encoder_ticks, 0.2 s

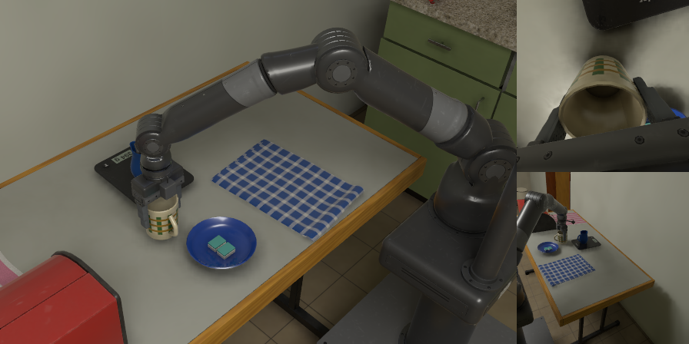R joints -45 53 3 69 -3 59 49, 541 523 63, -1 -1 -100, 0 -100 1, 82. Camera -289 1134 1077, 50 -57 -66, -72 -69 5
1536,2649,2087,2833,2012,2717,2600,82

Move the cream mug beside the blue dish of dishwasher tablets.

1536,2651,2087,2835,2012,2713,2600,75
